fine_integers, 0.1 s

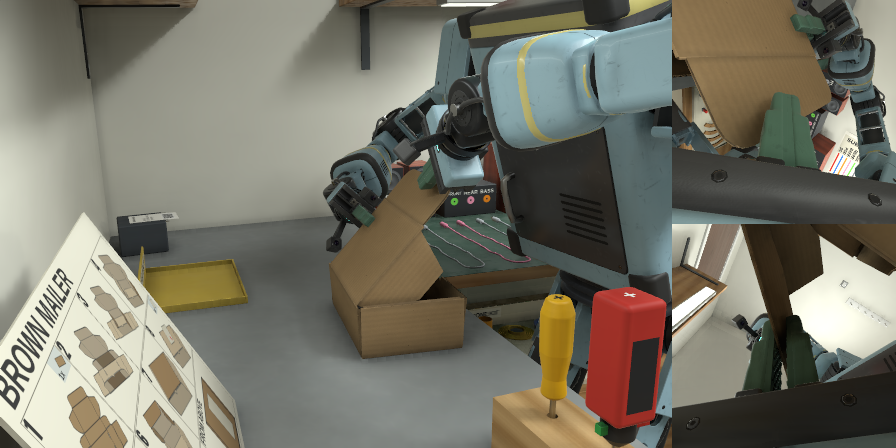R 329 -155 974, 15 99 -1, -73 11 -68, 6. L 304 -7 1068, -7 -81 -58, -5 -57 82, 0. Base. Camera 753 798 1230, -34 -91 -24, -93 36 -3
32887,-15524,97389,-14151,7532,5251,643,30374,-728,106788,21837,-991,-481,0,0,0,0

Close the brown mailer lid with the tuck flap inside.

32868,-15529,97415,-14158,7477,5220,491,29182,-531,105685,21809,-988,-477,28,-14,6,0
